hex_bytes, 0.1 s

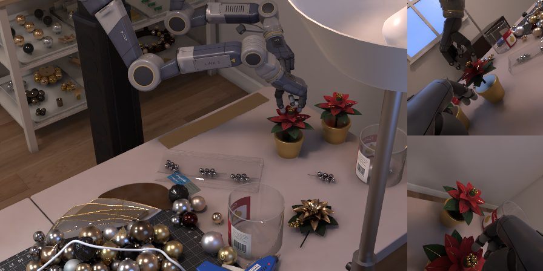R 222 1074 1551, 1 100 0, 100 -1 8, 18, tips 15 23 125, 15 70 126, 7 43 72, -10 41 65, -21 39 58. L 200 1110 1752, 6 93 -37, -16 38 91, 88, tips 15 5 124, 24 -98 126, 6 -98 126, -10 -40 66, -22 -39 59. Base. Camera 1234, -2 60 80, 100 3 0

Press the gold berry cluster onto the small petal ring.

7FB8037EC800800800B6C8008008008008008007FA7FD80D800800800800800800800800800800800800140800800800800800800800800800800800800800800800800800800
